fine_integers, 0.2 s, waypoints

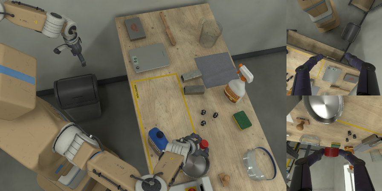R 359 -635 213, 57 -30 -76, 47 88 1, 33, tips 0 -32 146, 0 18 146. L 370 45 308, 0 0 -100, 34 94 0, 59, tips 0 38 146, 0 -37 147. Camera -62 -567 1374, 37 22 -90, 54 -84 2
35926,-63461,21313,5984,23745,-2082,3312,0,-3209,14584,0,1763,14640,37039,4520,30796,5406,30927,-25,5855,0,3766,14638,0,-3749,14663

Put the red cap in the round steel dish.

33384,-64449,16498,7263,23706,-2599,1833,0,-2051,14300,0,149,14042,37018,4531,30807,5406,30926,-26,5825,0,3763,14643,0,-3712,14659
